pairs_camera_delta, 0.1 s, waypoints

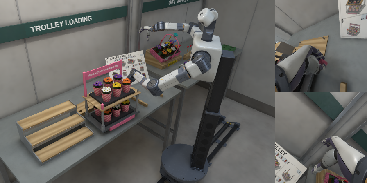R 57 -528 2175, -36 60 72, -64 -72 27, 96, tips 15 -12 123, 21 106 124, 4 106 125, -13 107 122, -28 104 102. L -133 6 1963, -6 84 53, 99 9 -4, 13, tips 15 -33 124, 24 -61 125, 6 -61 125, -10 -41 57, -21 -40 52. Base. Camera 1132, 6 -85 -53

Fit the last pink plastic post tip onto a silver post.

R: position x=+0 y=+0 z=-1 | L: position x=+72 y=-46 z=-47 rotation rx=-1.2 ry=+13.1 rz=+8.0 grip=-13 thumb thumb_x=-1 thumb_y=-9 thumb_z=-2 index index_x=-1 index_y=+5 index_z=-2 middle middle_x=+0 middle_y=+4 middle_z=-2 ring ring_x=-1 ring_y=-3 ring_z=-1 little little_x=+0 little_y=-2 little_z=-2 | base forward=+0 left=+0 turn_left=+0.0
